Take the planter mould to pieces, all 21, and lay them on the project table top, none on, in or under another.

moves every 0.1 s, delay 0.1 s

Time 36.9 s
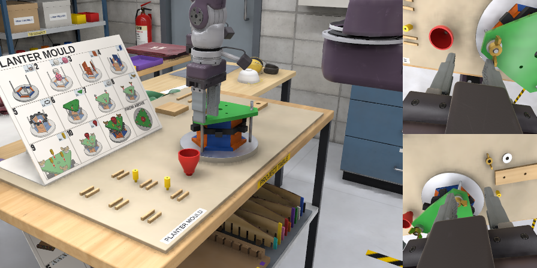C522 R499579537500600501555499584047e546474518 L501586478499600501554500584047e518462463

L459499525
L457499502
L475498477
L498498462
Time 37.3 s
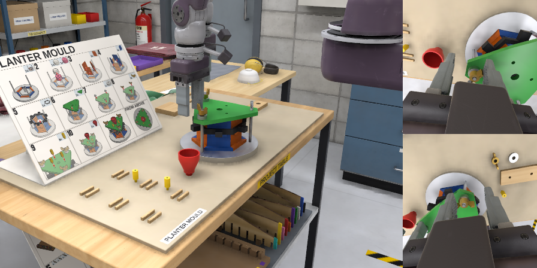C522 R497580534500600500554500584047e545475517 L490586489501600499555500584048e513467465

L526498463
L543498477
L542499501
L527499524
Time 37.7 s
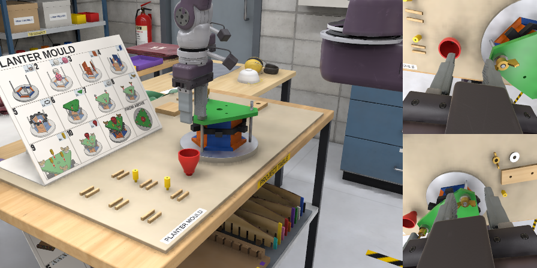C522 R497580533500600500554500584047e546475517 L496586476500600501554500584047e514463460

L500500536
L475500536
L459499519
L459499497
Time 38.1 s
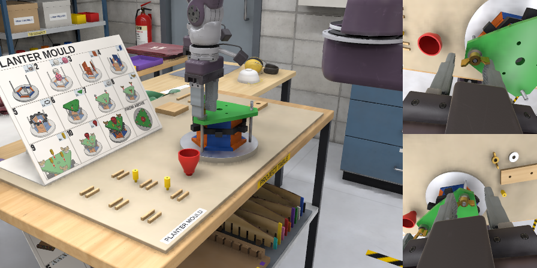C522 R497580534500600500554500584047e545475517 L498586488500600499555501584047e517465466

L479498473
L504498461
L531499465
L545499481
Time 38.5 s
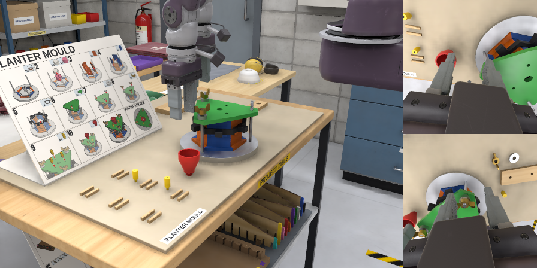C522 R496580534500600500554500584047e546475517 L489586481500600500554499584048e512465461

L540499505
L522499527
L493499537
L471499535
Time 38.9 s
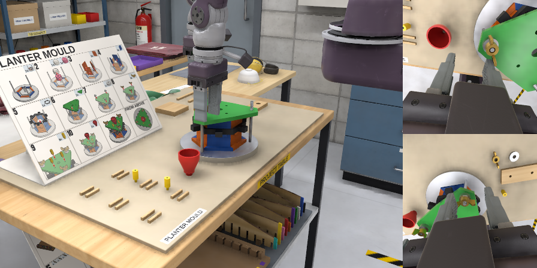C522 R497580533500600500554500584047e546475517 L503585481499600500554500584047e519462464

L465499518
L473499499
L486498493
hold
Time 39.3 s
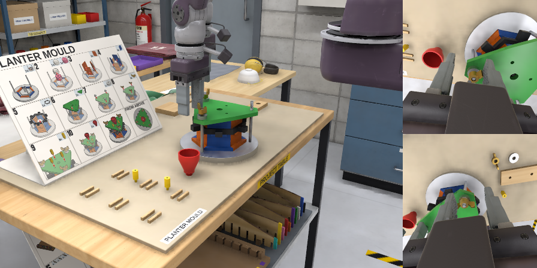C522 R496580534500600500554500584047e546475517 L491586490500600500554500584047e514467465

L501499499
hold
hold
hold
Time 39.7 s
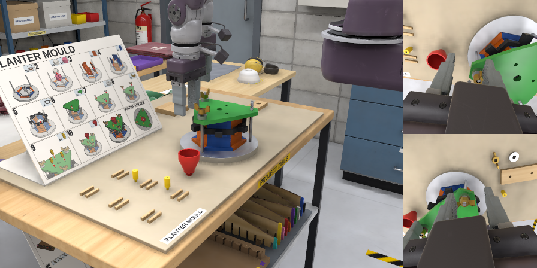C522 R497580533500600500554500584047e546475517 L490585489500600500555500584047e514467465

L500499498
hold
hold
hold
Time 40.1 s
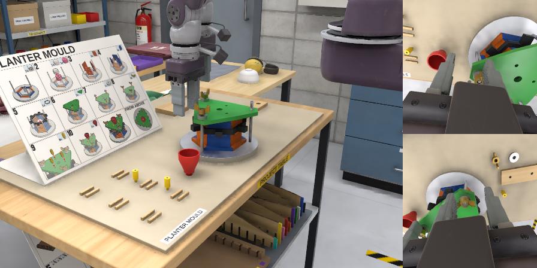C522 R497580533500600500554500584047e546475517 L489585488500600500554500584047e513467464

hold
L515501506
L528502510
L526500504
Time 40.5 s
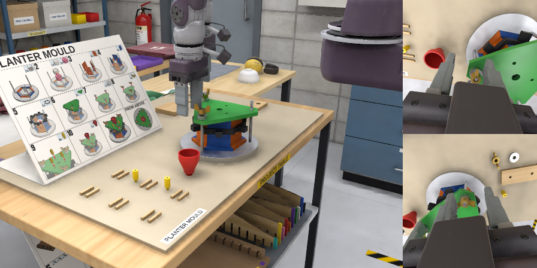C522 R497580533500600500554500584047e546475517 L493586490500600500554500584047e515467465

L517499496
L508499494
hold
hold
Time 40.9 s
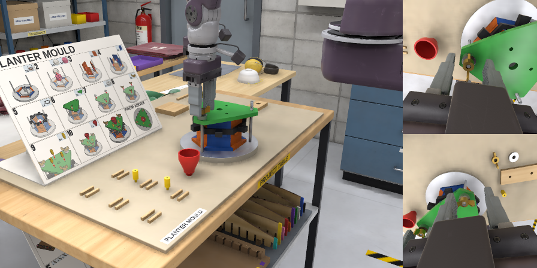C522 R497580534500600500554500584047e546475517 L499586489500600500554500584047e518465467

L501500500500500500460
L501499500500500500460
L501499500500500500460
L501499500500500500483
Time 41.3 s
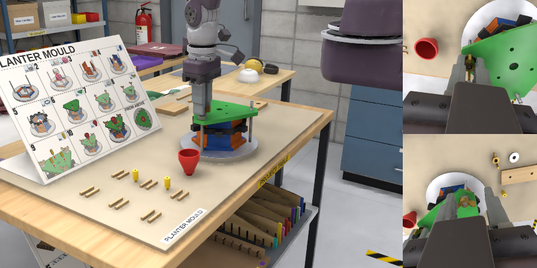C522 R497580534500600500554500584047e546475517 L499586489500600500554500584017e518465467

L501497500
L501485499
L503476496
R501499500 L512487483
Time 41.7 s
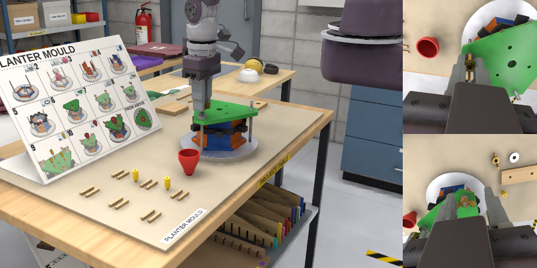C522 R497580534500600500554500584047e546475517 L499582489500600500555500584017e519464466

L519507471
L521526467
L519538469
L517545473
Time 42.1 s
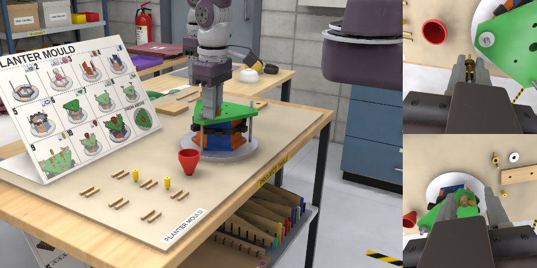C522 R497580534500600500554500584047e545475517 L506587478500600500554500584017e519462463

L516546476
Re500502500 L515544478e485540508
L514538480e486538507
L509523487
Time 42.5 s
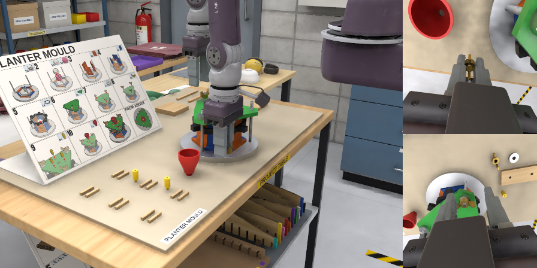C522 R497580534500600500555500584047e546475517 L512606469501600500554500584017e514478466

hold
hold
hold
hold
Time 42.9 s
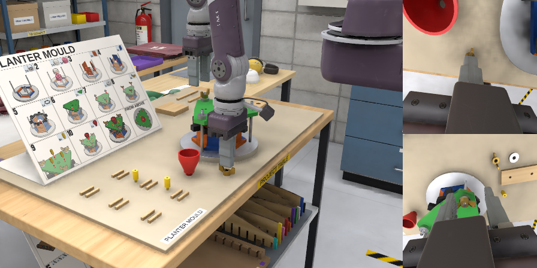C522 R497580534500600500554500584047e546475517 L513610466500600500555500584000e512483467

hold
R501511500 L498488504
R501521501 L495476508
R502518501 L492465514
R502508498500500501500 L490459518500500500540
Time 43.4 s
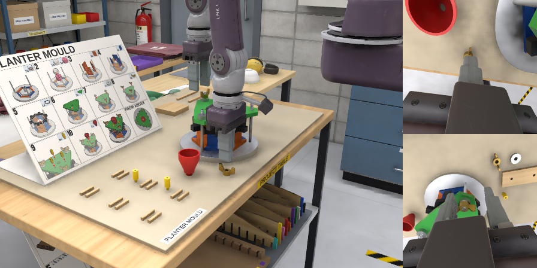C522 R497585534501600500554500584047e545479518 L512606468500600500554500584000e513479467

R507501486 L488456520500500500540
R516499474 L488457521500500500526
R531498477 L487461522
R543499489 L487467521
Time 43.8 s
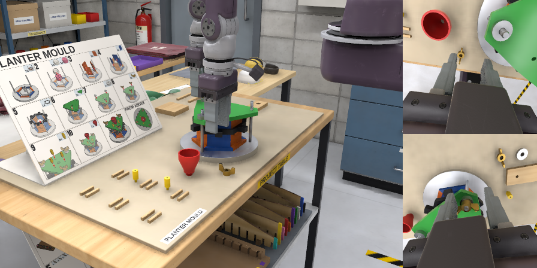C522 R499587529499600500555500584047e545477515 L507589476500600500554500584041e518463464

R534499513 L492480514
R516500532 L498492507
R486499538
R465499531 L500500501
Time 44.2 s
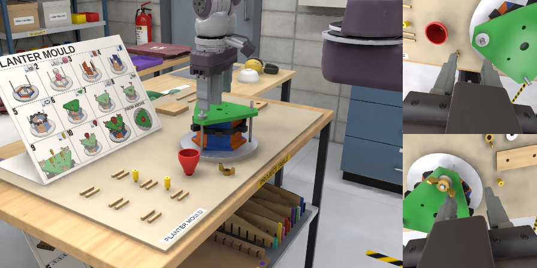C522 R511587532499600500554500584047e550472518 L504580482500600500554500584041e520458463

R458498508
R467499484 L500499499
R491498466
R517498460
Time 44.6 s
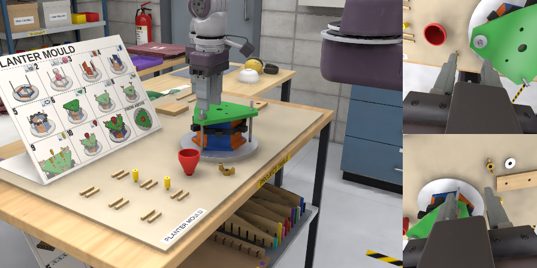C522 R497587537501600499554500584047e545480520 L503580483500600500554500584041e520458463

R541499471
R548499492
R533499518
R509500535
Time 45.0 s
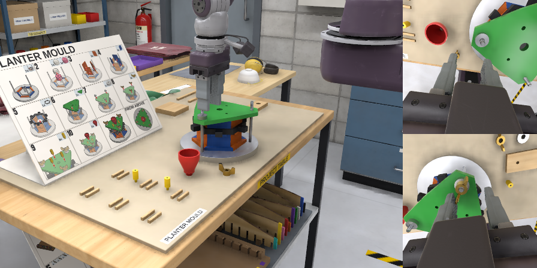C522 R508587526499600501555500584047e549472514 L503580482500600500554500584041e520457463

R481500537
R462499527
R459498503
R471498479
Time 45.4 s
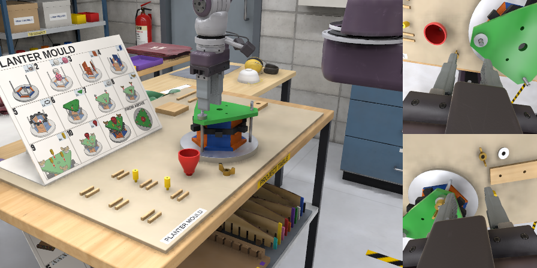C522 R504587539500600499554501584047e547477522 L503580482500600500554500584041e520458463

R497498463e495504488 Le497499503
R522498461
R542499476
R545499497
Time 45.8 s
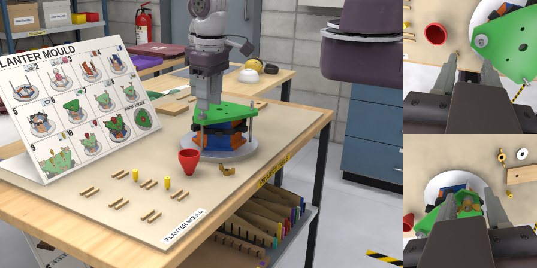C522 R500586528500600500555500584047e546477515 L503580482500600500554500584041e520457464

R527499521
R504500536
R477500536e489515521 Le500501499
R459499523
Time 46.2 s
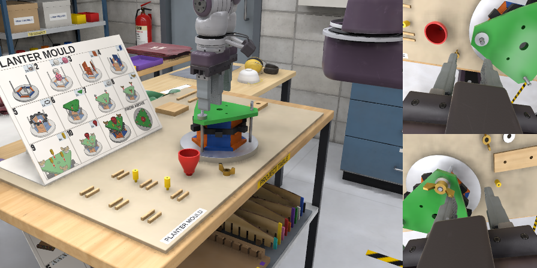C522 R511586533499600500554501584047e550473519 L504580482500600500554500584041e520457464

R460498498
R475498475
R503498463
R528498463
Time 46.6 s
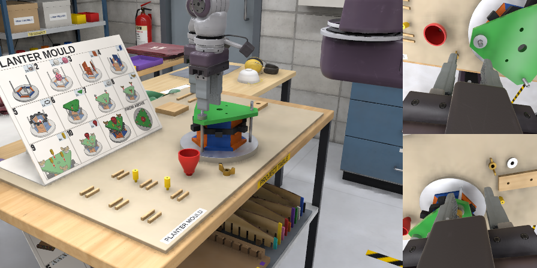C522 R496587535500600500554500584047e544480519 L503580483500600500554500584041e520457463

R543499480
R543499502
R523500526
R498500538
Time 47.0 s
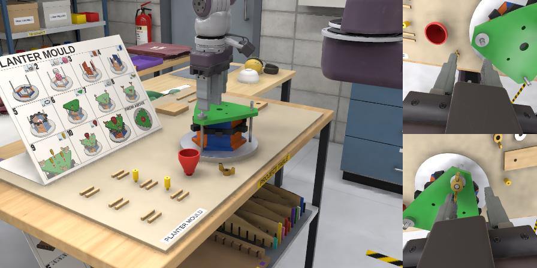C522 R510586527499600501554500584047e549471515 L503580482500600500554500584041e520457463

R471499534
R457499518
R463498493
R480498471
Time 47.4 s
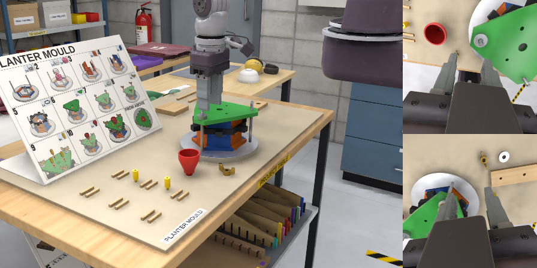C522 R502586539500600499554500584047e546478522 L503580483500600500554500584041e520457463

R508498462
R532499464
R538499482
R529498500
